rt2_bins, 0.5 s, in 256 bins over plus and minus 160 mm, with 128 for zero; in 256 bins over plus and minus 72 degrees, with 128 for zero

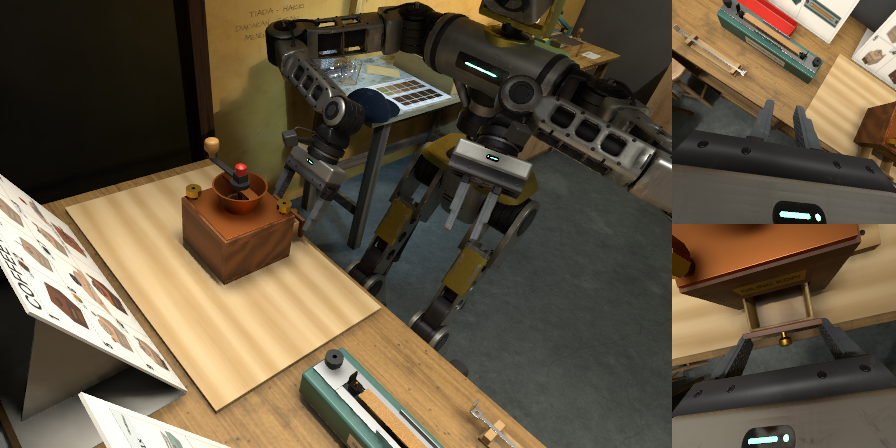R 489 -98 47, 45 -2 -89, -6 -100 0, 93. L 462 225 215, 63 23 -74, 34 -94 1, 28. Base. Camera 1056 455 643, -63 -49 -61, -70 70 16

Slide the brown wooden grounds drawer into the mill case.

0 157 126 128 128 128 128 62 128 128 128 128 128 128 190 128 128 128
